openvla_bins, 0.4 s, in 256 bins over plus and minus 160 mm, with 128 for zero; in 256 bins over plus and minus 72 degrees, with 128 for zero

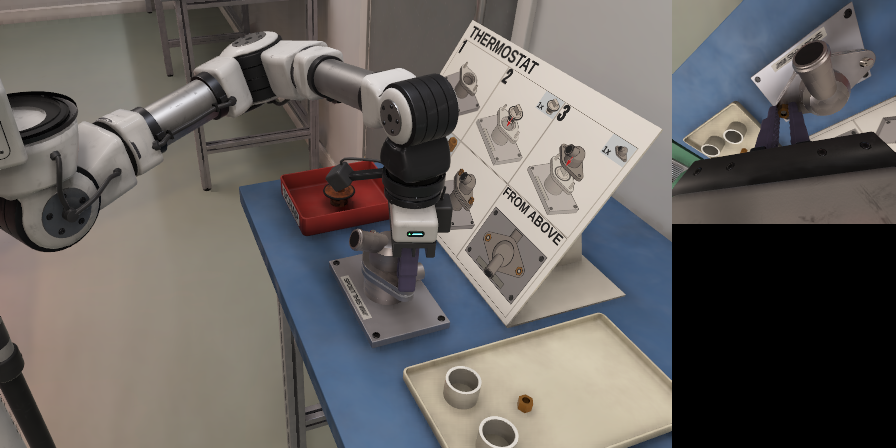R 88 64 745, 1 81 58, 2 -58 81, 14. Camera 568, 0 -81 -58

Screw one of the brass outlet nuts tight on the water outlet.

128 128 128 128 166 156 22
